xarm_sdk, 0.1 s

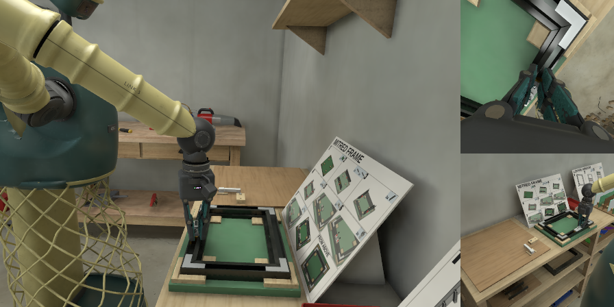R 648 -435 931, 0 0 -100, -93 -37 0, 14. Camera 814 -1078 1294, -13 96 -25, 99 14 3
arm.set_servo_cartesian([647.9, -434.7, 930.7, 180.0, -0.1, -68.5])
arm.set_gripper_position(104)

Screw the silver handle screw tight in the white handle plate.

arm.set_servo_cartesian([655.0, -430.5, 929.9, 180.0, 0.1, -43.2])
